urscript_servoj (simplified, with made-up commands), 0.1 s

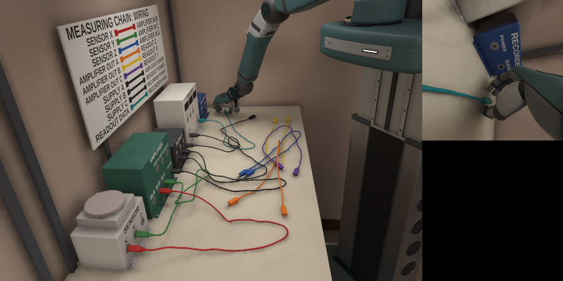R joints 78 96 57 -29 -40, 197 -685 18, -29 -48 -83, 68 -71 17, 34, tips 13 23 124, 24 72 126, 6 72 125. Torso joints 849. Base. Camera 711 651 567, -28 -86 -44, -93 35 -9
servoj([1.3587, 1.6772, 1.0006, -0.5142, -0.7029])
rq_move(164)
set_thumb([0.013, 0.023, 0.124])
set_index([0.024, 0.072, 0.126])
set_middle([0.006, 0.072, 0.125])
set_torso([0.849])
set_base([0.000, 0.000, 0.0000])

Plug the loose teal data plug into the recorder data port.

servoj([1.3586, 1.6865, 0.9887, -0.5108, -0.7020])
rq_move(171)
set_thumb([0.015, 0.026, 0.124])
set_index([0.024, 0.070, 0.125])
set_middle([0.006, 0.071, 0.125])
set_base([0.000, 0.000, -0.0001])
